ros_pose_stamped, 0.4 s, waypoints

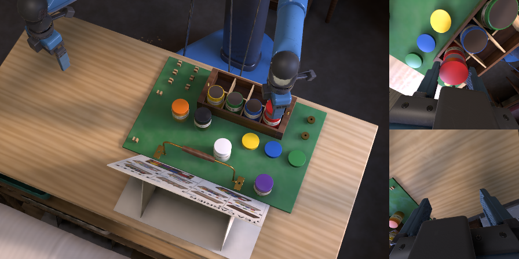R 602 -302 234, 0 0 -100, -20 -98 0, 94. L 395 319 139, 0 1 -100, -81 -59 -1, 52. Base. Camera 1191 489 1614, -38 -21 -90, -48 88 0
right_pose: {position: {x: 0.6018, y: -0.3020, z: 0.2336}, orientation: {x: 0.995, y: -0.103, z: 0.001, w: 0.002}}
right_gripper: {position: 0.0940}
left_pose: {position: {x: 0.3950, y: 0.3188, z: 0.1386}, orientation: {x: -0.890, y: 0.455, z: 0.001, w: 0.004}}
left_gripper: {position: 0.0520}
base: {forward: 0.0000, left: 0.0000, turn_left: 0.000}

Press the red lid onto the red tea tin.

right_pose: {position: {x: 0.6020, y: -0.3020, z: 0.2334}, orientation: {x: 0.995, y: -0.103, z: 0.001, w: 0.002}}
left_pose: {position: {x: 0.3945, y: 0.3185, z: 0.1259}, orientation: {x: -0.890, y: 0.455, z: 0.001, w: 0.003}}
left_gripper: {position: 0.0419}
base: {forward: 0.0002, left: -0.0001, turn_left: 0.000}
